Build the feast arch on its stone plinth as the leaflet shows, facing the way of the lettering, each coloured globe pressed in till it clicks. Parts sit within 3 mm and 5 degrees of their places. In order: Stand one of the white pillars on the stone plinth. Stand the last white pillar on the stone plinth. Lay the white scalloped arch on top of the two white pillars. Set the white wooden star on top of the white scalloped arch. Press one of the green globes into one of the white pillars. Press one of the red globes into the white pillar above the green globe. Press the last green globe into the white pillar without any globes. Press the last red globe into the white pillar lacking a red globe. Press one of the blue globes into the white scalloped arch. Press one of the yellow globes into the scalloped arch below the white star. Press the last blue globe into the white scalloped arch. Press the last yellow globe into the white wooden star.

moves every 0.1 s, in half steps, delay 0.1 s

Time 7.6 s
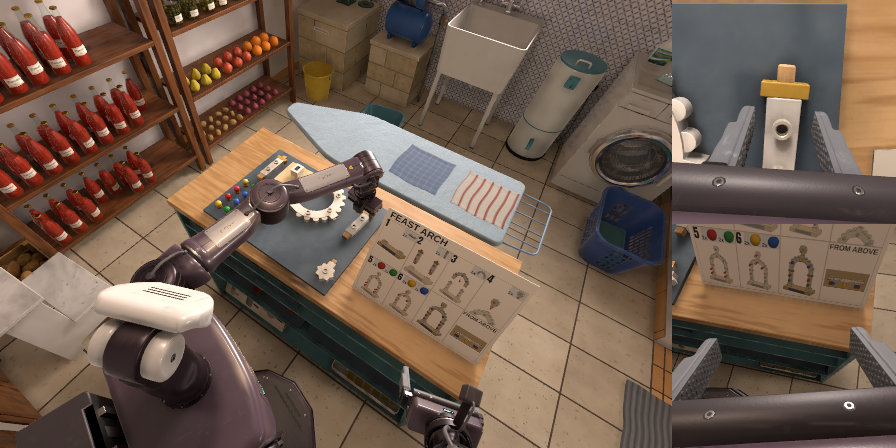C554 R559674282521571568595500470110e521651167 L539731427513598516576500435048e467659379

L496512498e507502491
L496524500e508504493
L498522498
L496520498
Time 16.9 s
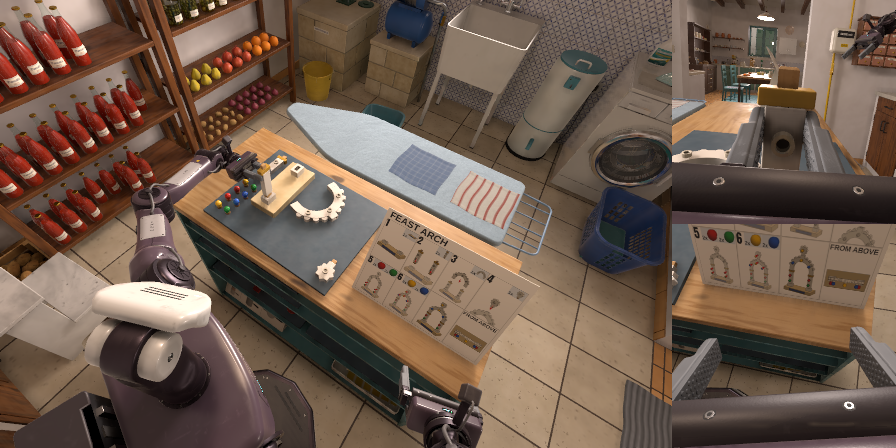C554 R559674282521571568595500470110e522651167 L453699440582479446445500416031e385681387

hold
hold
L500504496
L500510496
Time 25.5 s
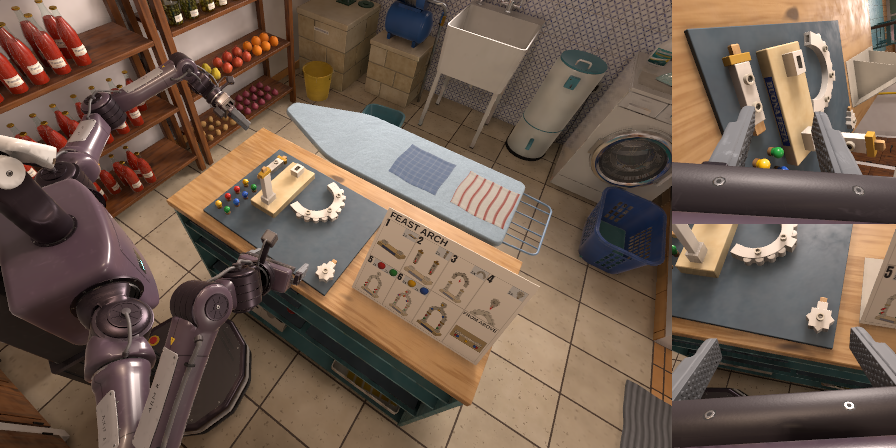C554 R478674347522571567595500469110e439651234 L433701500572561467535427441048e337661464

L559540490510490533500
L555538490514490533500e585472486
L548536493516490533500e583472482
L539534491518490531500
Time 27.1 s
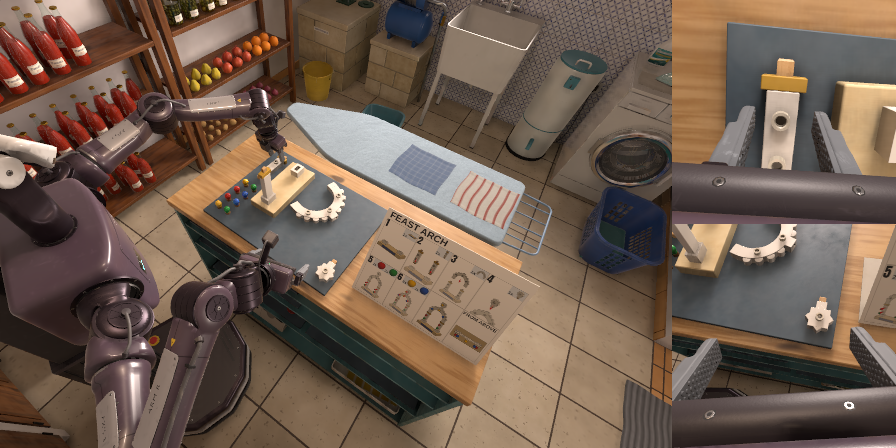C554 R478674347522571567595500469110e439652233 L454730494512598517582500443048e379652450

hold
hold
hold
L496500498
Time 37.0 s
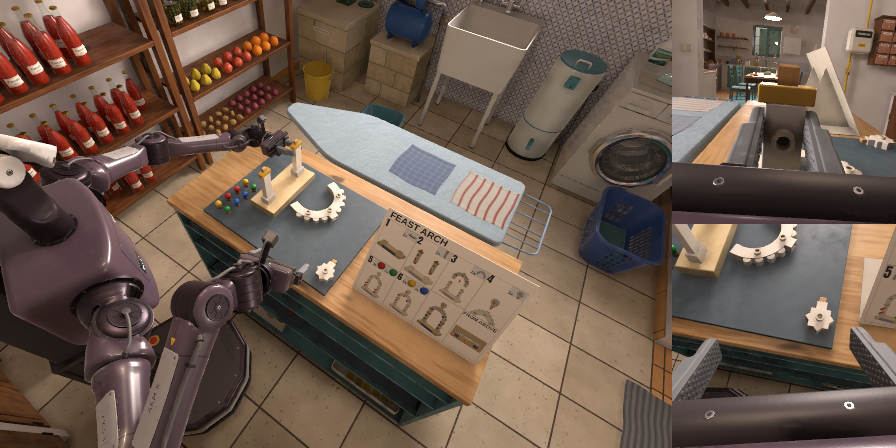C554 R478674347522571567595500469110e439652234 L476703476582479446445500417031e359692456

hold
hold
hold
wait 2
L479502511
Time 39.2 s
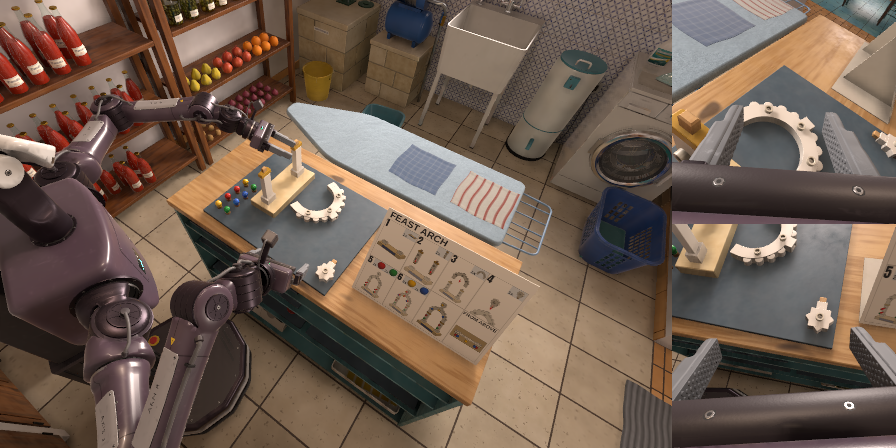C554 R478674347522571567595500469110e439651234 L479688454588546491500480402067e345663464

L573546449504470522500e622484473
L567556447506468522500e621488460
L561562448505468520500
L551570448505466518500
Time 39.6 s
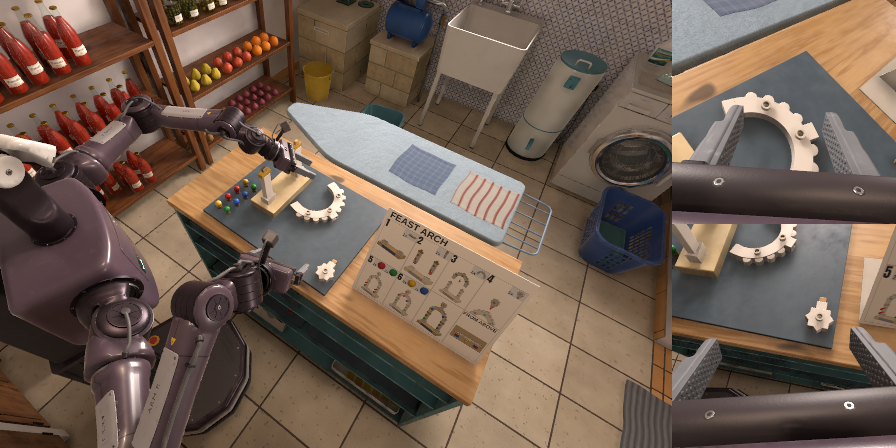C554 R478674347522571567595500469110e438651233 L495699443579560513526486404067e371660456

L539574449507466516500
L529576454507466514500
L521576462507466514500
L516568475507472512500
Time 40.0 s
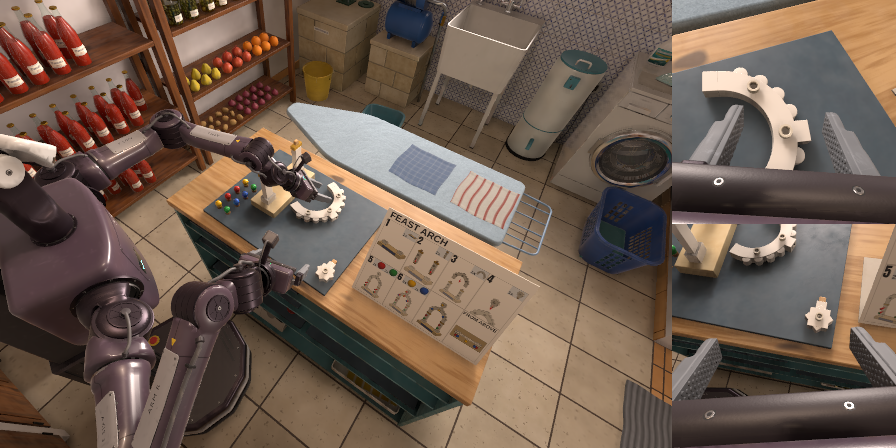C554 R478674347522571567595500469110e438651233 L503714433567567532548494412067e388663445

L511558487505480508500
L508550501502488504500
L509540507
L504522506
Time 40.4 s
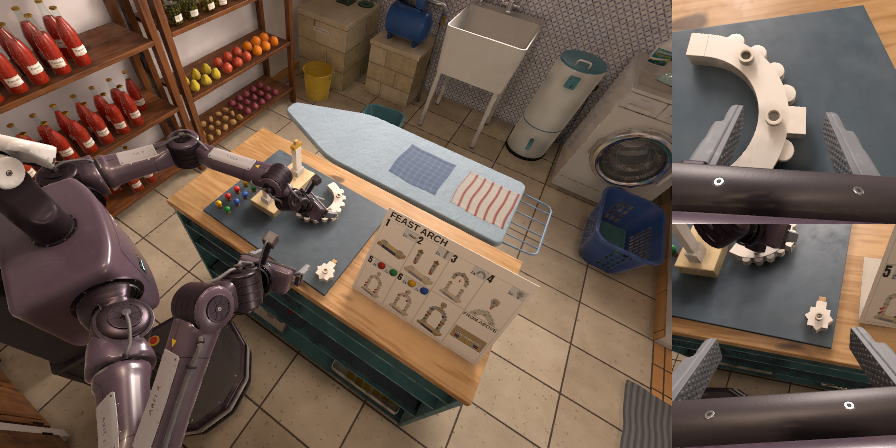C554 R478674347522571567595500469110e439651234 L507728430556570545562501421067e399669431

hold
hold
hold
L500508504
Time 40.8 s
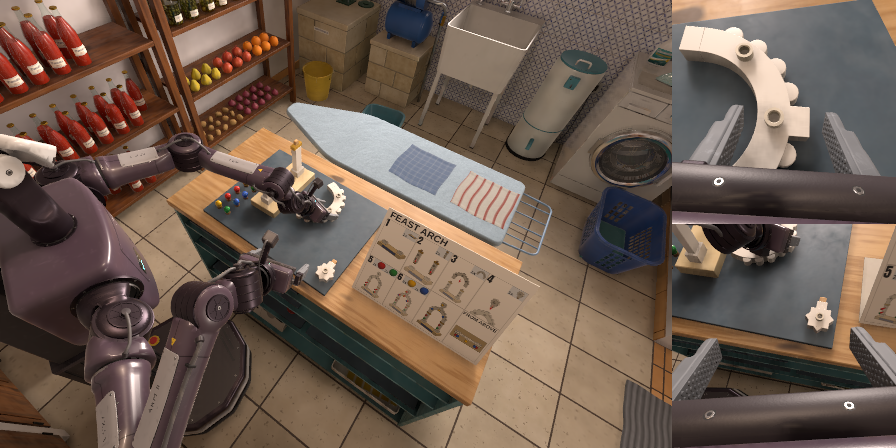C554 R478674347522571567595500469110e439651233 L508730431556570544561501421067e399669431

L505520508498498498500
L507522508
L504518506
L502514504
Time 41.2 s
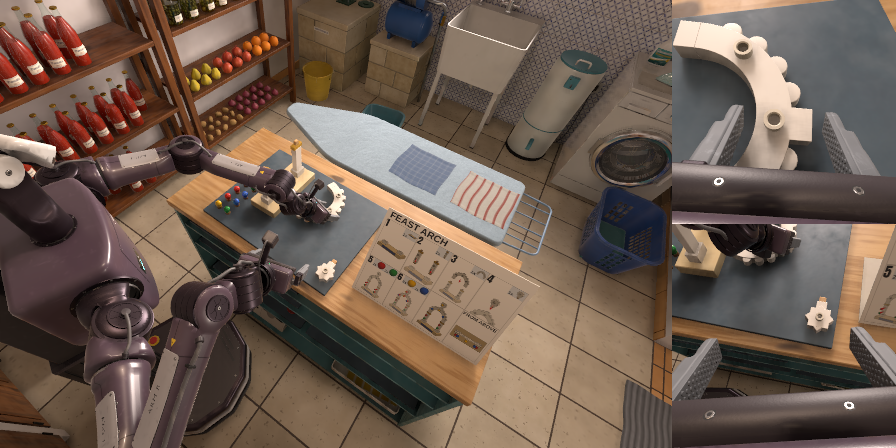C554 R478674347522571567595500469110e439651234 L509734432556570544562500422067e400672429

L500512504
L498506502
hold
hold
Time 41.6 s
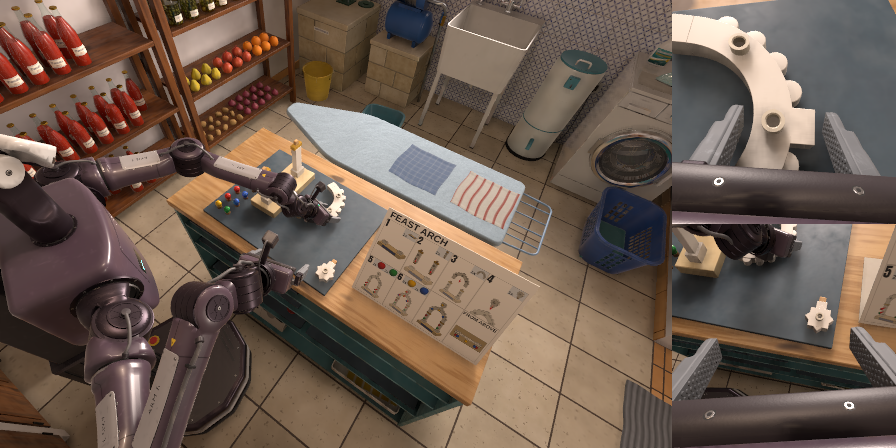C554 R478674347522571567595500469110e439651233 L510737433557570544562500422067e400672429

L496498500500500500460
L498498500500500500460
L498498500500500500460
hold
L496498500500500500460
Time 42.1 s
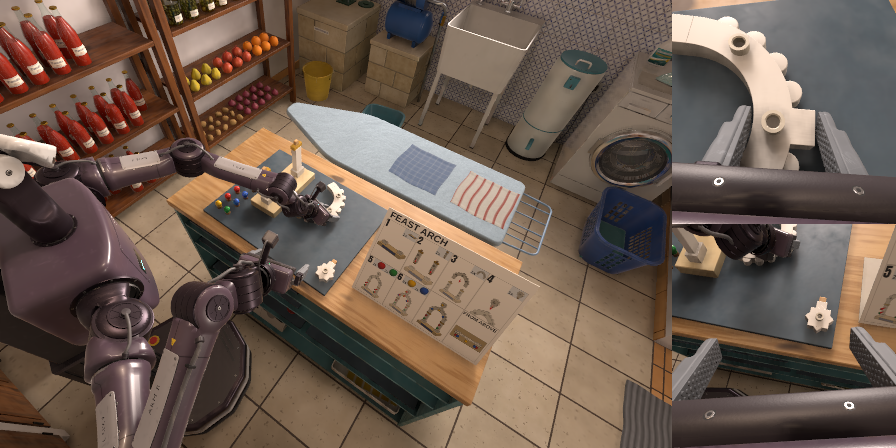C554 R478674347522571567595500469110e439651234 L510737433556570544562500422051e400672429

L496498500500500500490
L496496500500500498490
L496486500500500500490
L496476500500500500500
L498464500
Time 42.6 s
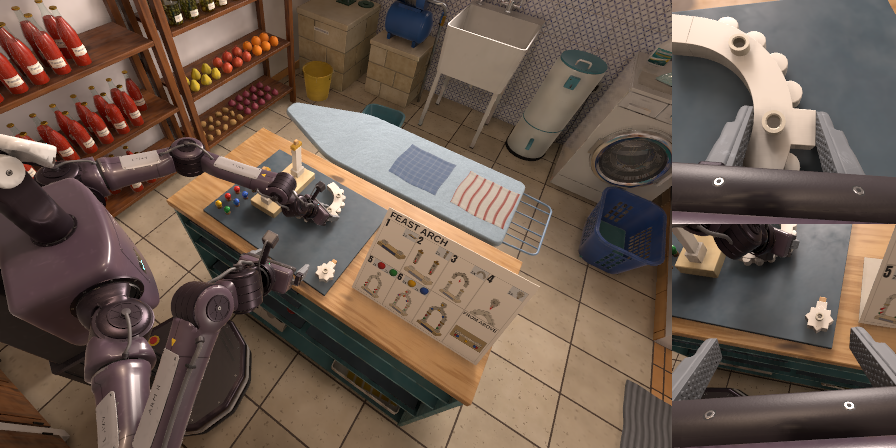C554 R478674347522571567595500469110e439651233 L510736433556570544562500421051e400672429

L496458500
L496456500
L496460500
L496474500
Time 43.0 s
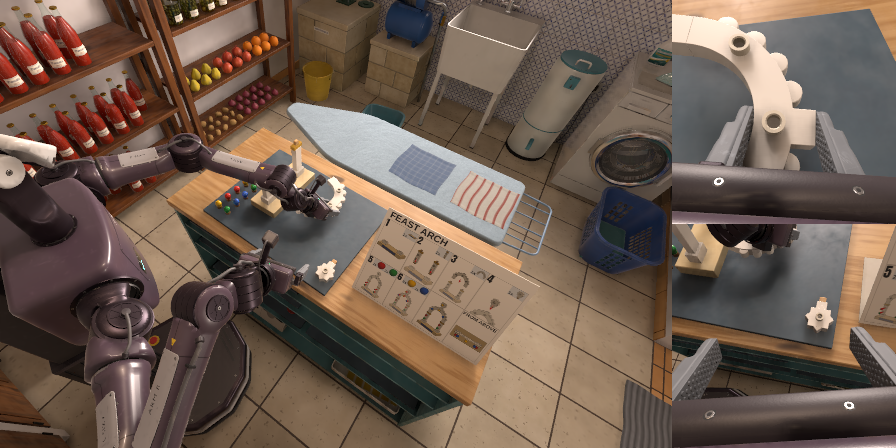C554 R478674347522571567595500469110e438651233 L510727433557569544562499421051e400668430

hold
hold
hold
L492480505494498494500
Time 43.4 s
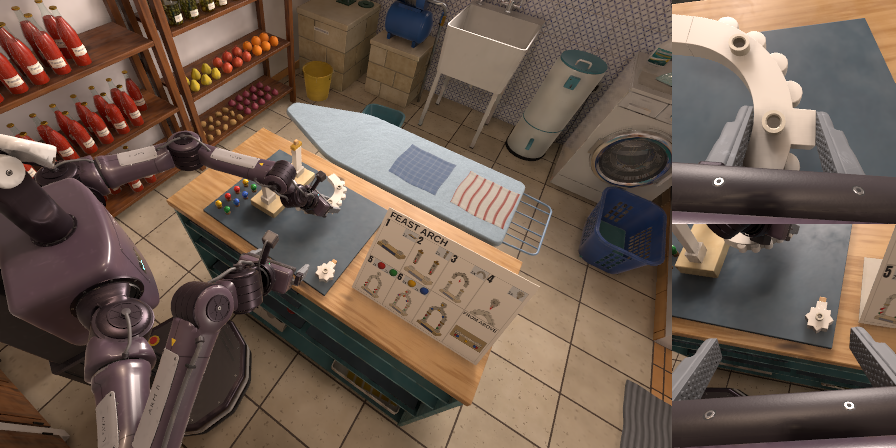C554 R478674347522571567595500469110e439651233 L510725433557570544562500421051e400667430

L487462511487496489500
L479448517481494483500
L475438518477492480500
L473430520472492478500
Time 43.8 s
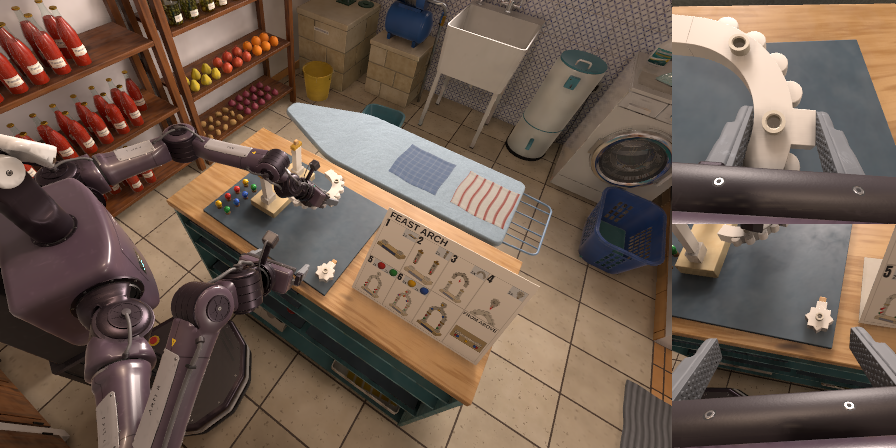C554 R478674347522571567595500469110e439651233 L507714436563568538564481426051e393666440

L471430520472492478500
L469430522474492478500
L469430522474492476500
L467430522474492474500
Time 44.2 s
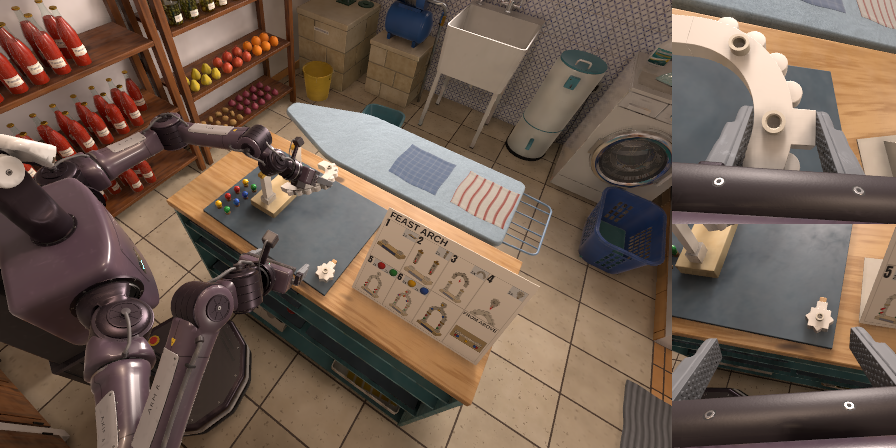C554 R478674347522570567595501469110e438651233 L501699440573563528563455436051e381666450

L465430522474492474500e444504536
Re506502504 L463430521474494474500e442502532
L461432521476494474500
L459434523476492474500
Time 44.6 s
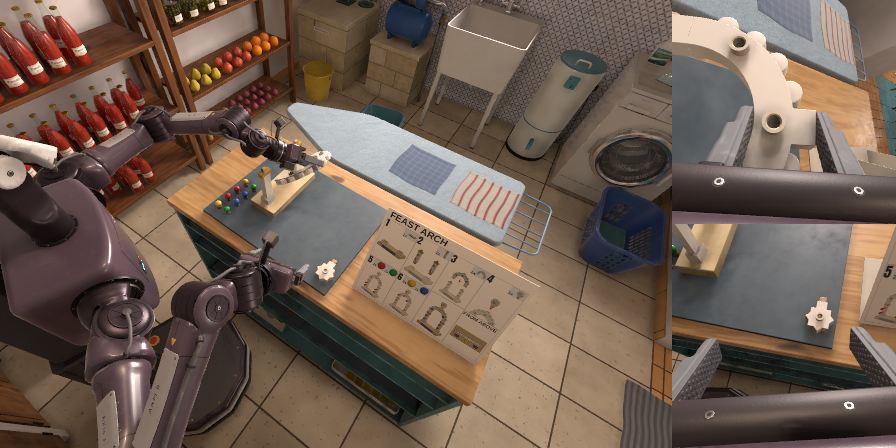C554 R478674347522571567595501469110e438651233 L493684445583552521555432451051e367667458

L457436523476492474500
L456436525478494471500
L454440525478494471500
L450442528478492471500
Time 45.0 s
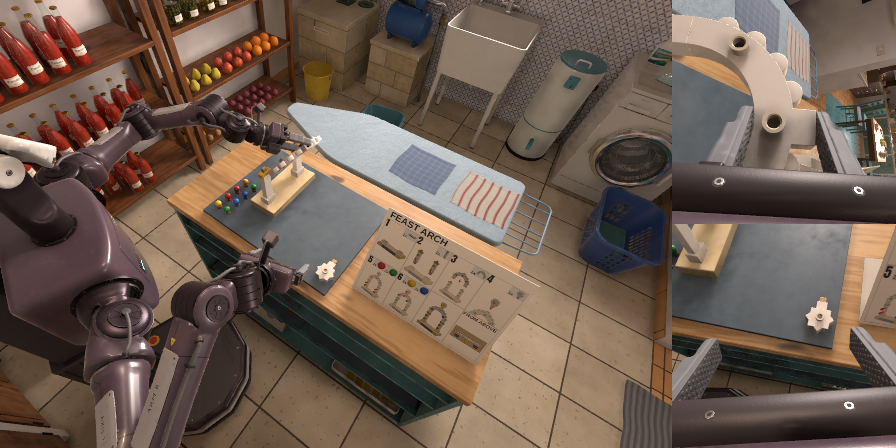C554 R478674347522570567595500469110e438651233 L485672450590539518543417465051e356669462

L448444526478494469500
L448450526478494469500
L448456526480494471500
L452464523480494471500
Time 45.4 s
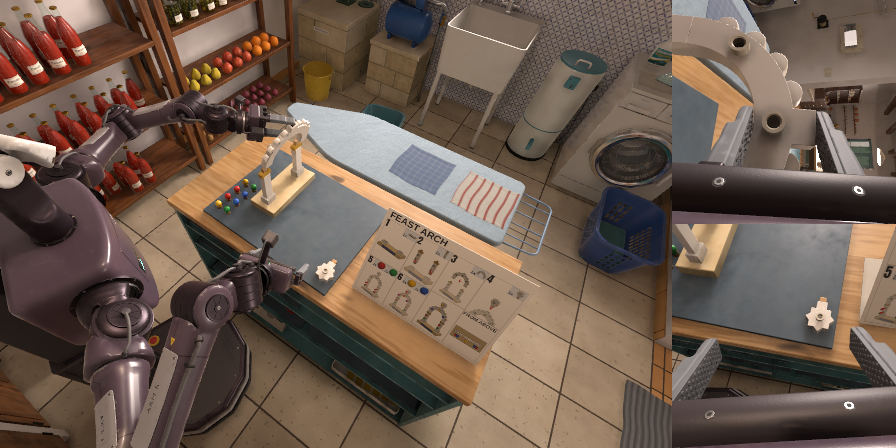C554 R478674347522571567595500469110e438651233 L473660456597518518521404484051e337673464

L455474521480494469500
L465486516482494473500
L473498512487496479500e463506493
L484516507491498487500
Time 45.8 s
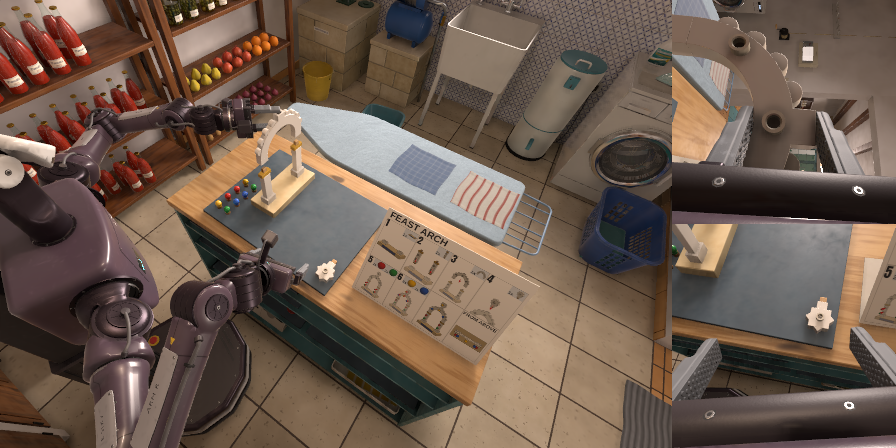C554 R478674347522571567595500469110e438651233 L465656460598502521502400498051e325676462

L492530501
L498524498
hold
hold
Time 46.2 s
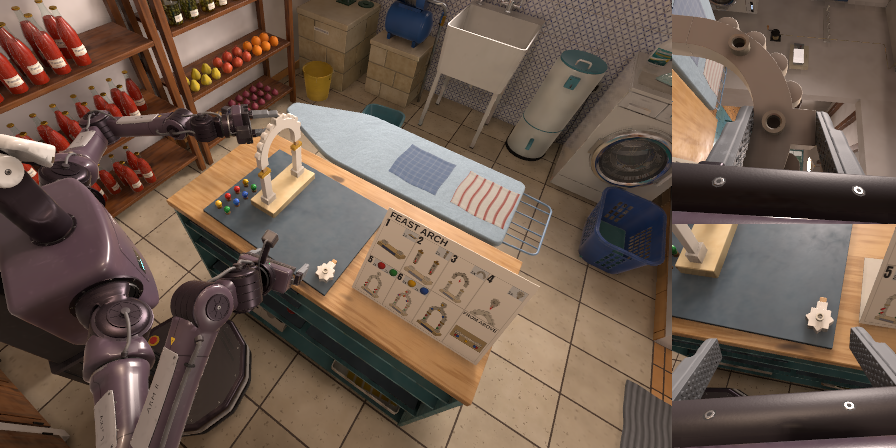C554 R478674347522571567595500469110e438651233 L464661460598500521500400500051e322677462

hold
L498502500
L498508500
L498510500
L496508500
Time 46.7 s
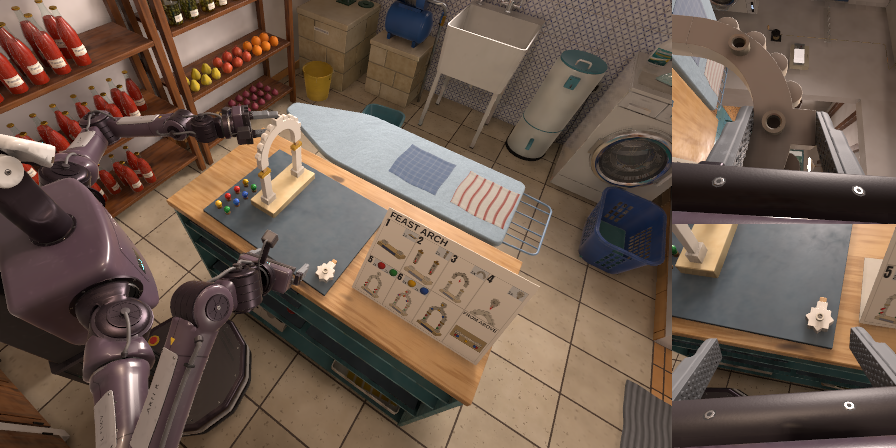C554 R478674347522571567595500469110e438651233 L464662461598500521500400500051e322678462

L496508498
L498508498
hold
hold
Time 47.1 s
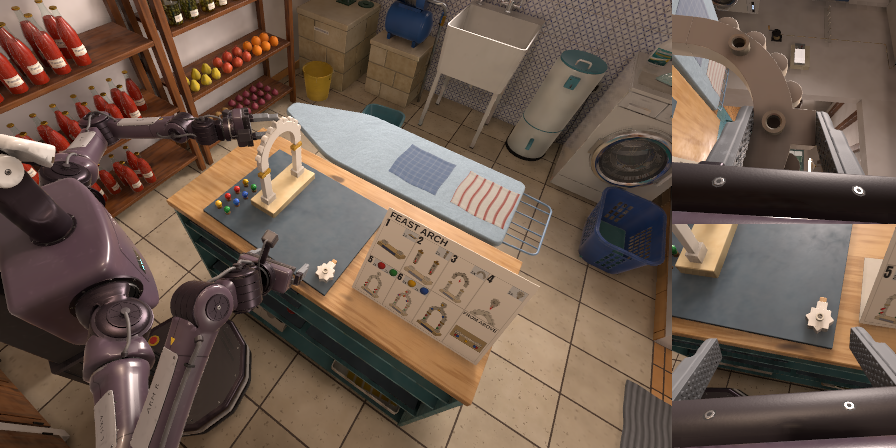C554 R478674347522571567595500469110e438651233 L464665461598500521500400500051e322678461

hold
L498504498
L496508498
L496510498
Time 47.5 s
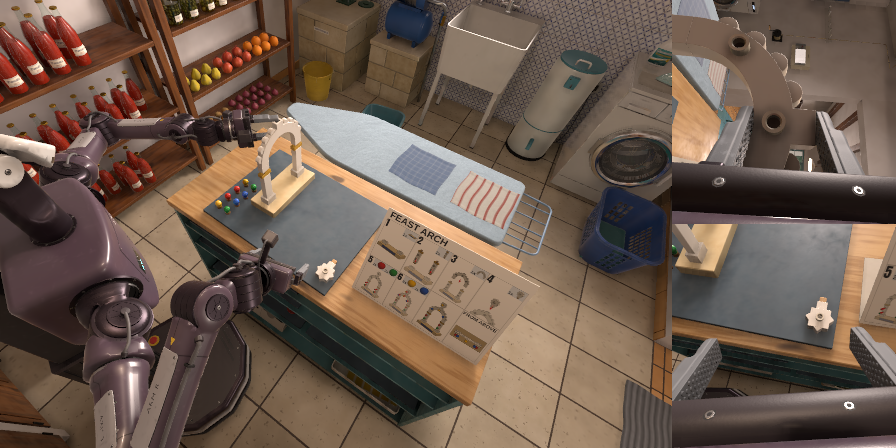C554 R478674347522571567595500469110e438651233 L464666461598500521500400500051e322679461

L498510500500500500516
hold
hold
hold
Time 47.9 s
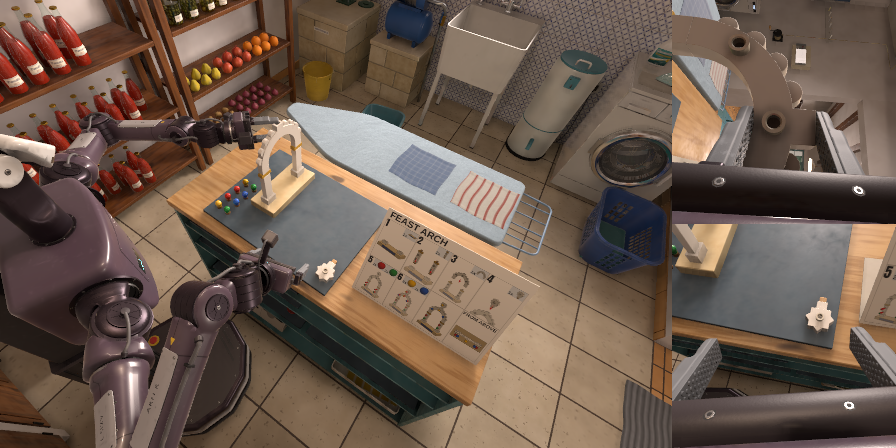C554 R478674347522571567595500469110e438651233 L464667461598500521500400500053e322679461

hold
hold
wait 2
L474500494
L451500487
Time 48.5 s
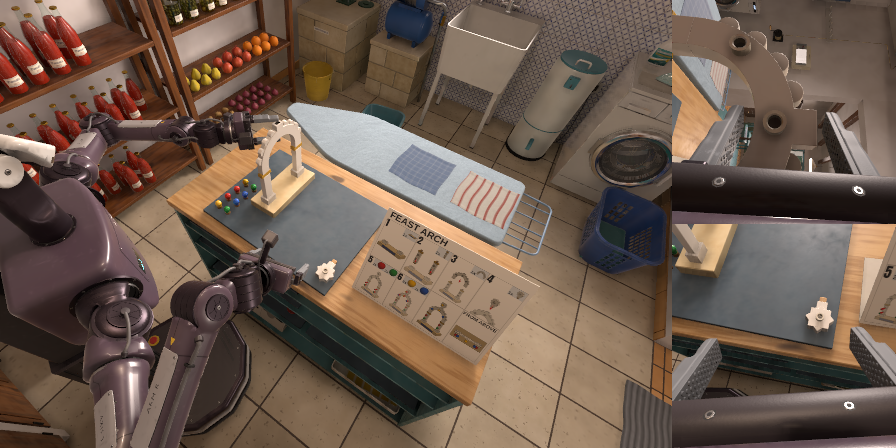C554 R478674347522571567595500469110e438651233 L463668460598501521501400500067e319678461

L439494482504500504500
L440490480511502509512
L448486474517506517500
L459484465524508522500
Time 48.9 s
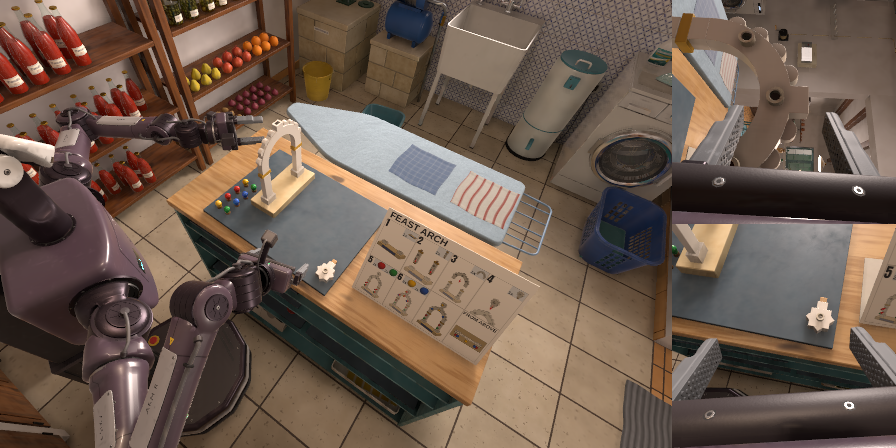C554 R477674347522571567595500469110e438651233 L450666456598506520508401492072e307671458

L470482450526512524500
L478482439526514524500
L489484429526514522500
L500490420525516520500
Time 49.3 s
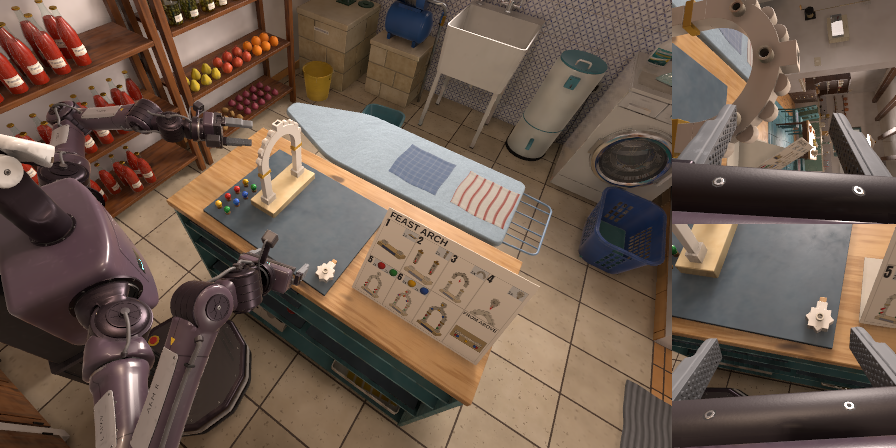C554 R478674347522571567595500469110e439651234 L445663445597519514522406474079e306668458

L514502419525518520500e580500527
L527514420527520518500e592498522
L541530425527520518500
L551546430525520518500
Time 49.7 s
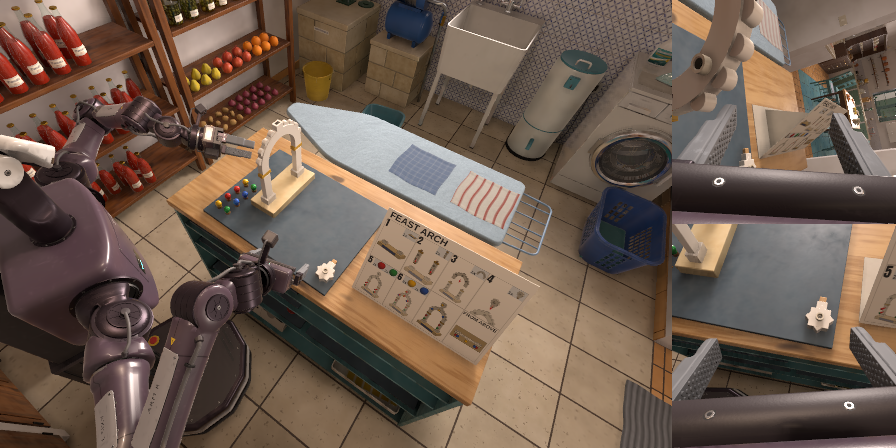C554 R478674347522571567595500469110e439651234 L451666426595532504530419449079e328668464

L560556436523520518500
L562562440525518518500
L562564442525516516500
L560564444523516516500
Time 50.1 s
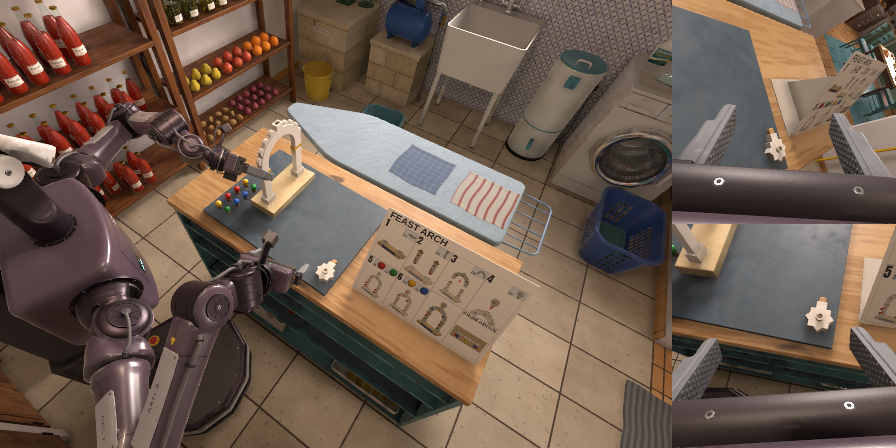C554 R478674347522571567595500469110e439651234 L466679412589545499532435431079e352670463

L558566444523516516500e590500474
L558566444523516516500e588494468
L556566442523516514500
L554566442525516514500
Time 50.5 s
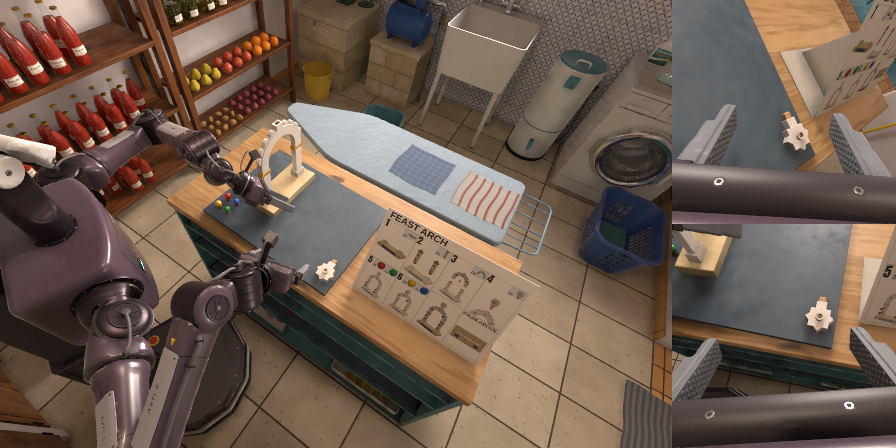C554 R478674347522571567595500469110e438651234 L480694399582556497529453417079e372670456

L554566440525516516500
L552564438523514516500
L548564437523514514500
L546564435525514516500
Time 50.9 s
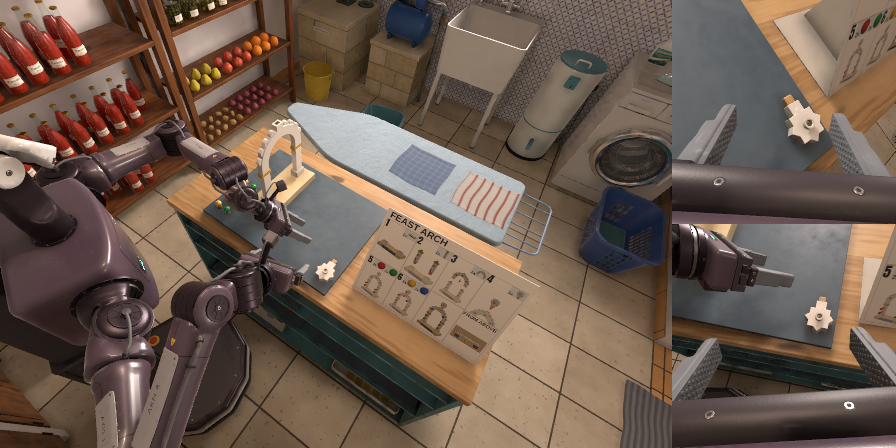C554 R478674347522571567595500469110e439651234 L492710386574567500523474406079e390669442

L542560437525512518500
L536556439525510516500
L527550454523508514500
L520542471519504511500
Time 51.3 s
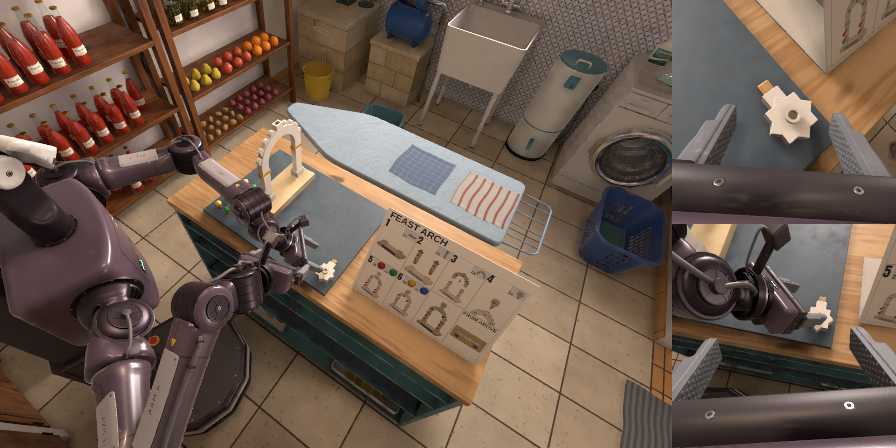C554 R478675347522571567595500469110e439651234 L501723373565575508517495402079e404668423

L513538487
L510536497502500500500
L504522504500500500500
hold
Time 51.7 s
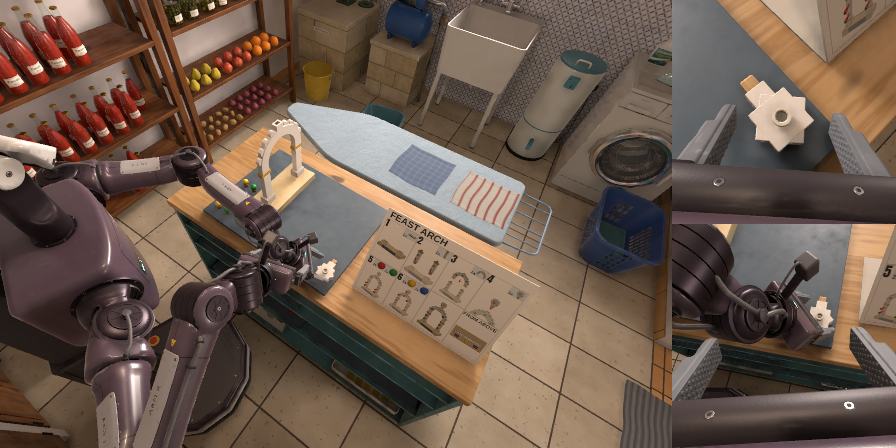C554 R478674347522571567595500469110e439651234 L504730371563577511517500401079e407670417

hold
hold
L502510502
L508522503
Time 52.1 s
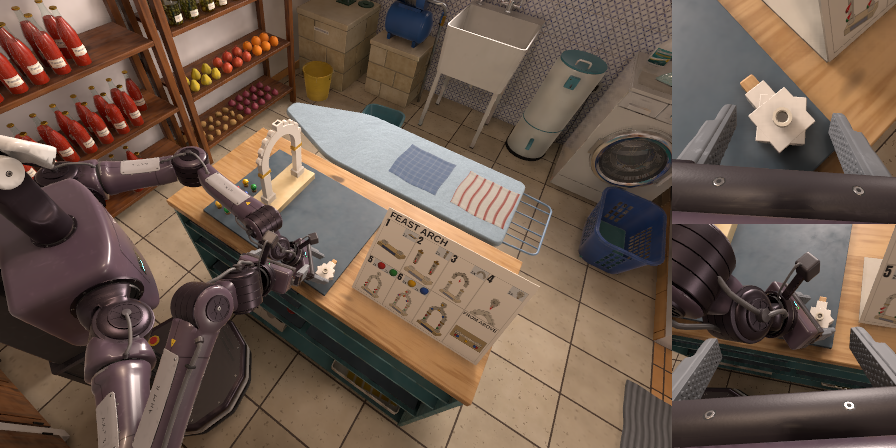C554 R478674347522571567595500469110e439651234 L504730371563577511517500401079e407670417

L506524504
L504518502
L504514500
L502512500
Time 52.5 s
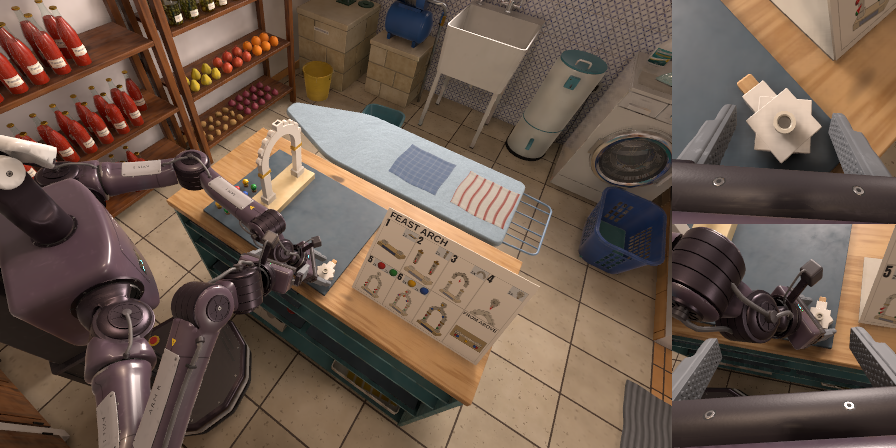C554 R478674347522571567595500469110e439651234 L506736372563577511517500401079e407672415

L500508500
hold
hold
L496498500500500500460
L496498502500498500460
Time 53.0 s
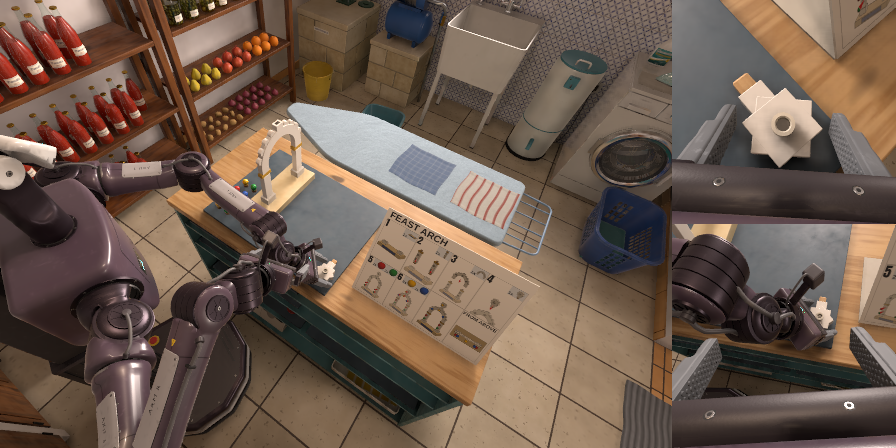C554 R478674347522571567595500469110e439651234 L507737372563577511517500401079e407673415

L496496500500498498460
L496498500500500498460
L496498500500500500460
L498498502500500500490
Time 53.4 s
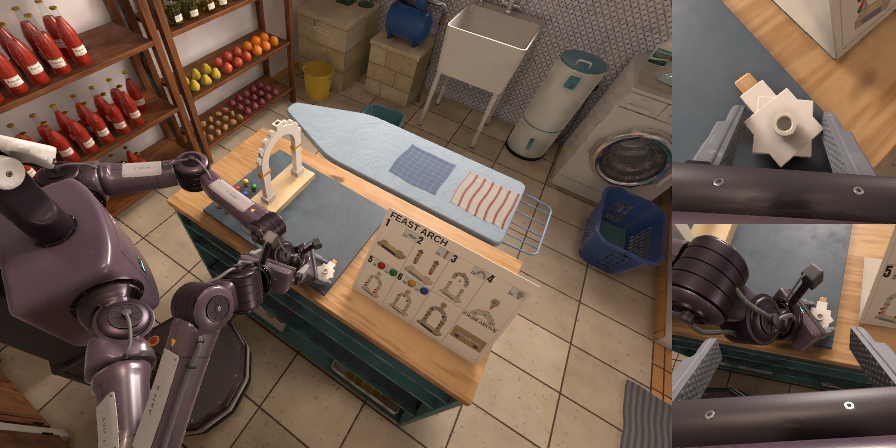C554 R478674347522571567595500469110e439651234 L507737372563576511518500402064e407673415

L498496500500500500490
L496488500500500500490
L496476500
L498466502
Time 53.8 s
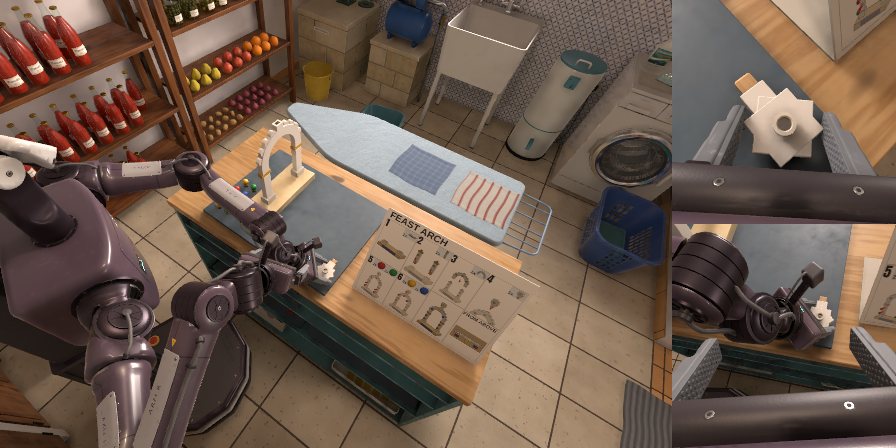C554 R478674347522571567595500469110e439651234 L507735372564576511517500402064e407672415

L498458500
L496456498
L496460500
L496474500
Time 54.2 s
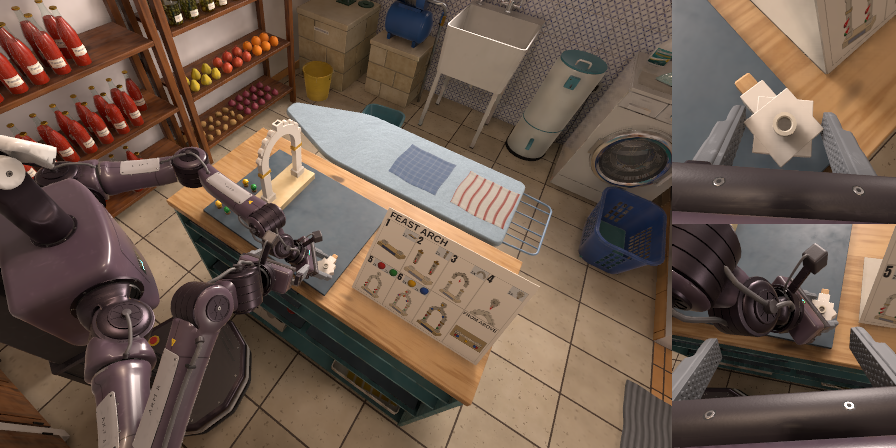C554 R478674347522571567595500469110e439651234 L507726372563576511517500402064e407668415

hold
L498498500
hold
L496496504
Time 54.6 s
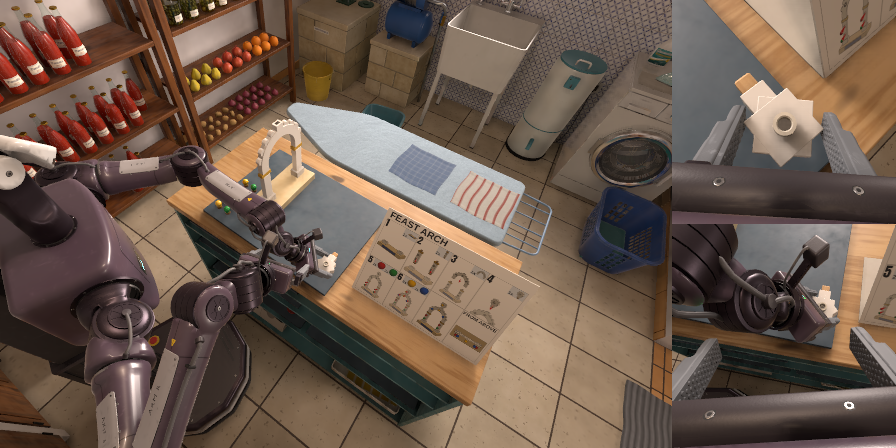C554 R478674347522571567595500469110e439651234 L507725372563577511517500402064e407667415

L495486516494498496500
L492474531486492495500
L489460549477488492500
L488452559471486490500
